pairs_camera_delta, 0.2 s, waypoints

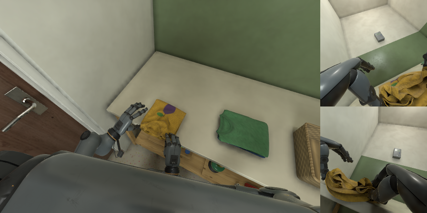R 38 152 619, -9 -53 85, 24 -84 -49, 2, tips 17 33 124, 24 52 125, 6 52 125, -13 47 121. L -96 56 633, 66 -20 73, -26 85 46, 96, tips 17 13 122, 29 -102 125, 6 -107 125, -18 -107 121. Base. Head 11 57. Camera 1416, 0 -54 -84

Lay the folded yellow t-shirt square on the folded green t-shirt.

R: position x=+0 y=+0 z=+0 grip=-2 thumb thumb_x=+4 thumb_y=+33 thumb_z=-14 index index_x=-2 index_y=-20 index_z=-9 middle middle_x=+0 middle_y=-11 middle_z=-5 ring ring_x=+0 ring_y=+0 ring_z=+0 | L: position x=+1 y=+4 z=+6 thumb thumb_x=+0 thumb_y=+0 thumb_z=+0 index index_x=+0 index_y=-4 index_z=-2 middle middle_x=+0 middle_y=+0 middle_z=+0 ring ring_x=+0 ring_y=+1 ring_z=+0 | base forward=+0 left=+0 turn_left=+0.0
